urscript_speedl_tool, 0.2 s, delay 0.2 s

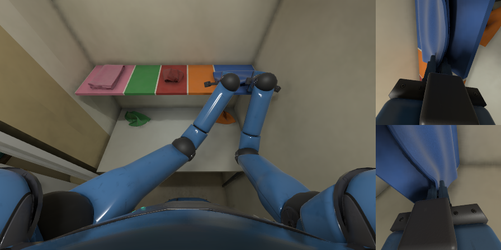R 354 428 603, 22 56 80, 14 -83 54, 8. L 196 429 603, 14 56 82, -10 83 -55, 16. Base. Head 0 54. Camera 1698, 0 81 58, 100 0 0

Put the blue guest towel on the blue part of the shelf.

speedl(in_tool([-0.010, -0.014, -0.021, 0.00, 0.00, 0.00]), a=5) # right
rq_move(238) # right
speedl(in_tool([0.011, 0.019, -0.025, 0.00, 0.00, 0.00]), a=5) # left
rq_move(231) # left
set_base([0.000, 0.000, 0.00])
set_head([0.00, 0.00])
